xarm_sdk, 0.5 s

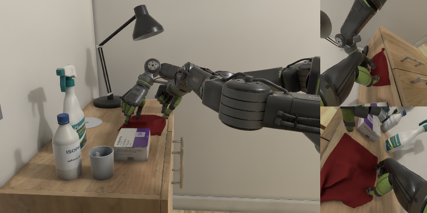R 662 -324 14, 23 -10 -97, 40 91 0, 38, tips 13 12 124, 15 85 125, 6 44 74, -10 40 66, -21 39 60. L 531 -236 76, 43 -9 -90, -17 97 -17, 12, tips 15 -28 124, 15 -66 125, 6 -43 74, -10 -41 66, -21 -39 60. Camera 484 678 405, 6 -95 -32, -100 -7 0
right.set_servo_cartesian([661.8, -324.0, 14.2, 180.0, 14.5, 156.1])
right.set_gripper_position(334)
right.move_thumb(13.5, 11.6, 124.2)
right.move_index(14.5, 84.8, 125.1)
right.move_middle(6.4, 43.9, 74.2)
right.move_ring(-10.2, 39.7, 66.3)
right.move_little(-21.3, 39.4, 59.9)
left.set_servo_cartesian([530.7, -236.3, 76.0, -169.1, 23.6, -165.7])
left.set_gripper_position(105)
left.move_thumb(15.0, -27.7, 124.3)
left.move_index(14.9, -65.7, 125.3)
left.move_middle(6.4, -43.2, 74.0)
left.move_ring(-9.8, -40.6, 65.8)
left.move_little(-21.3, -39.2, 59.6)

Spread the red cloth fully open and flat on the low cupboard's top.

right.set_servo_cartesian([660.9, -325.6, 8.0, 180.0, 14.2, 156.0])
right.set_gripper_position(54)
right.move_thumb(15.1, 31.4, 122.4)
right.move_index(15.7, 64.2, 123.6)
right.move_middle(6.4, 43.9, 69.0)
right.move_ring(-10.1, 39.9, 61.1)
right.move_little(-20.6, 40.0, 54.9)
left.set_servo_cartesian([531.3, -236.7, 75.4, -169.1, 23.6, -165.8])
left.set_gripper_position(106)
left.move_thumb(15.1, -27.8, 124.3)
left.move_index(14.8, -65.7, 125.3)
left.move_middle(6.3, -43.3, 74.0)
left.move_ring(-9.9, -40.6, 65.3)
left.move_little(-20.7, -39.4, 59.6)
